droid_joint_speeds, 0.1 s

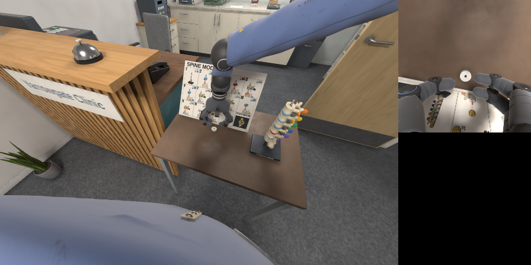R joints 117 2 -116 111 -57 17 94, 597 162 47, 0 0 -100, -24 97 0, 36, tips 0 -30 158, 15 28 160, -15 28 160. Torso joints 525. Base. Camera 125 31 575, 57 27 -78, 43 -90 0

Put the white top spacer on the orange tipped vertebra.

[-0.04, 0.00, -0.02, 0.00, 0.01, -0.05, 0.00, 0.77, 0.000, 0.000, 0.000, 0.000, 0.000, 0.000, 0.000, 0.000, 0.000, -0.001, 0.000, 0.000, 0.00]
